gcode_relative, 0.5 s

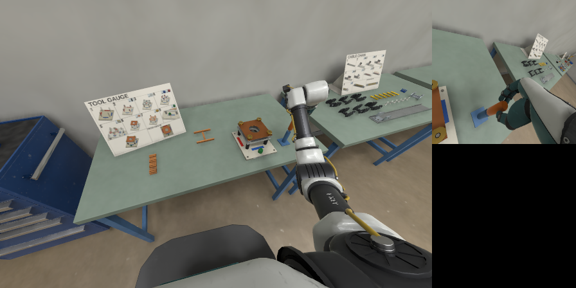R 562 -541 1038, 3 1 -100, 67 -74 1, 20, tips 14 29 124, 24 64 125, 7 65 125, -10 43 56, -22 42 50. Base. Head -12 48. Camera 74 -22 1502, 65 -14 -75, -21 -98 0

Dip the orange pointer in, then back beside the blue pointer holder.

G91 G1 X-0.1 Y-0.2 Z62.6 A-0.4 B0.7 C0.0 S49.5
M100 (thumb) -0.1 -13.6 0.0
M100 (index) 0.0 12.7 0.0
M100 (middle) 0.0 12.7 0.0
M100 (ring) 0.2 -2.7 6.4
M100 (little) 0.3 -3.0 6.8
